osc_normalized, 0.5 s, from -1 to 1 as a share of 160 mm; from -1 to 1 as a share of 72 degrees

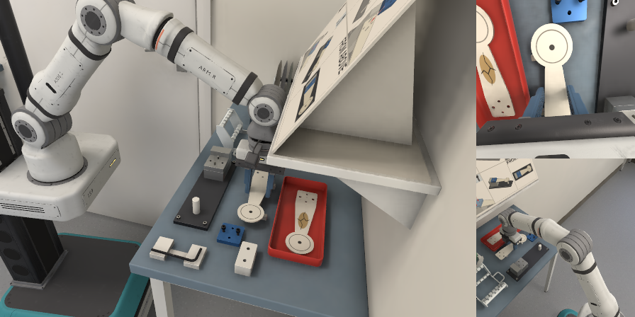R 662 -119 33, -1 1 -100, -99 14 1, 39. Camera 663 -742 553, -7 82 -57, 99 12 4

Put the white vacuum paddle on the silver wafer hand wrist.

[-0.517, -0.006, 0.271, 0.000, 0.000, 0.000, 0.40]
